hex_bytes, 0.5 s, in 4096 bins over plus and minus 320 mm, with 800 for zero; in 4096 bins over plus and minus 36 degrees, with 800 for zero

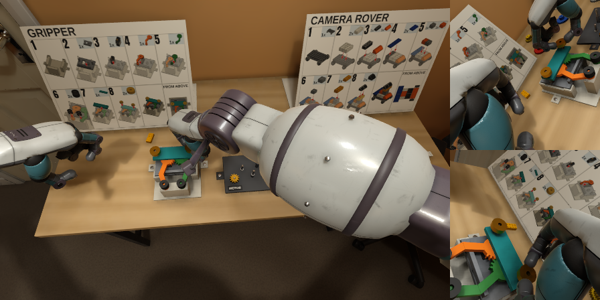R -91 515 295, -2 100 3, -70 -4 71, 10, tips 25 36 133, 26 77 136, 9 56 79. L -319 451 209, 0 100 1, -55 1 -84, 16, tips 24 -32 133, 26 -84 135, 9 -54 93. Base. Camera 601, 0 87 49, 100 0 0

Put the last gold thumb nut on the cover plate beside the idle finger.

7FF7FC83C800800800FFF7F97FE801800800800800800800800800800800800800DCF800800800800800800800800800800800800
